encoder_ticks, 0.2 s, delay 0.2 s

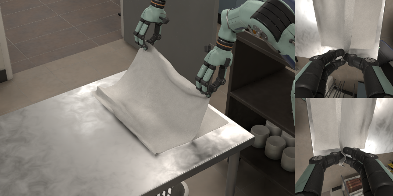R joints 15 51 7 52 -30 74 -76, 803 -353 181, 25 24 -94, 66 66 35, 0, tips 0 -9 174, 15 6 173, -15 7 174. L joints -20 46 32 104 143 -84 -27, 516 -44 178, 25 24 -94, -67 -66 -34, 0, tips 0 8 174, 15 -7 174, -15 -5 173. Torso joints 585. Camera 483 1478 1191, 14 -81 -57, -99 -17 0
2214,2623,2127,2638,1712,2890,1183,0,0,-9,174,15,6,173,-15,7,174,1823,2573,2408,3231,3678,1090,1741,0,0,8,174,15,-7,174,-15,-5,173,585

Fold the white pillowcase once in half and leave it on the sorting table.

2206,2607,2123,2622,1702,2931,1170,0,0,0,170,15,-2,169,-15,-2,169,1817,2548,2414,3218,3712,1065,1727,0,0,-1,170,15,2,169,-15,1,170,585
